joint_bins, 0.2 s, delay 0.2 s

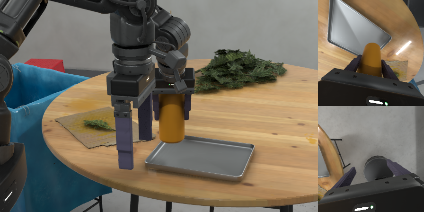R joints -48 32 -15 89 -9 71 38, 460 47 993, 0 0 -100, 0 -100 0, 110. L joints 68 25 56 109 -71 73 -56, 422 488 880, -10 40 -91, -97 -24 0, 66. Torso joints 505. Camera 719 -776 1402, -24 90 -36, 97 25 -2

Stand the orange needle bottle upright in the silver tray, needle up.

128 128 128 128 128 128 128 255 99 142 100 118 109 122 127 140 128
